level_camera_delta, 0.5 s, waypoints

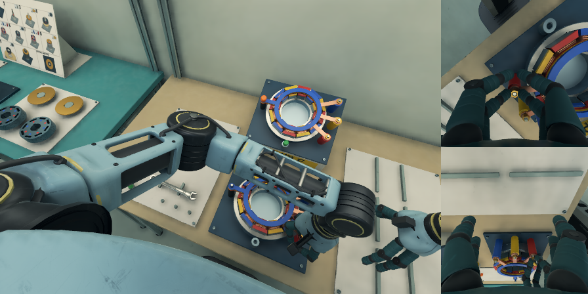R 379 543 98, -24 97 10, -38 0 -92, 112, tips 19 -66 132, 19 66 131, -19 66 131, -19 -66 131. L 199 564 93, -7 100 -5, -52 0 85, 3, tips 19 11 130, 19 -8 129, -19 -13 131, -19 13 131. Base. Camera 1530, 0 83 55, 100 0 0

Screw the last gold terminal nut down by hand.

R500500500t500500500i500500500m500500500r500499500 L498499508501553500499t500501500i500500500m500504498r500495498 B500500500
